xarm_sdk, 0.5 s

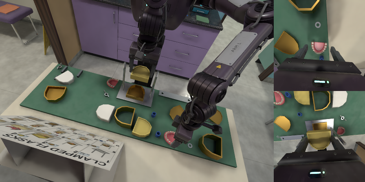R 422 8 1049, -1 0 -100, 0 -100 0, 78. L 600 218 920, 0 0 -100, 98 -22 0, 80. Base. Camera 873 47 1466, -63 -6 -77, -24 96 12
right.set_servo_cartesian([422.5, 7.7, 1048.5, -180.0, 0.5, 0.1])
right.set_gripper_position(601)
left.set_servo_cartesian([600.2, 218.1, 919.6, -180.0, 0.0, 77.2])
left.set_gripper_position(618)
base.move(0.0, 0.0, 0.0)

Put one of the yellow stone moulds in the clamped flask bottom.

right.set_servo_cartesian([422.5, 5.4, 956.3, -180.0, 0.1, 0.1])
right.set_gripper_position(487)
left.set_servo_cartesian([599.8, 217.9, 920.1, -180.0, -0.1, 77.2])
base.move(-0.1, 0.0, 0.0)
